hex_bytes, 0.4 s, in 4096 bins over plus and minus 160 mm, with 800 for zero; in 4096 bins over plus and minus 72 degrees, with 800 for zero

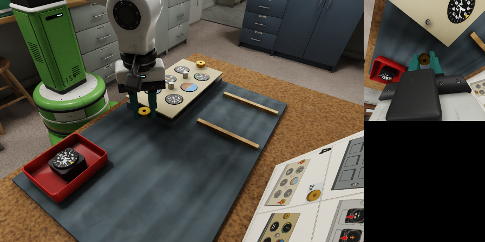R -75 340 417, 0 100 0, 98 0 21, 28. Camera 421, 2 66 75, 100 -4 0

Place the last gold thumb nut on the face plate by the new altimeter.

9D689B784800803644FF4
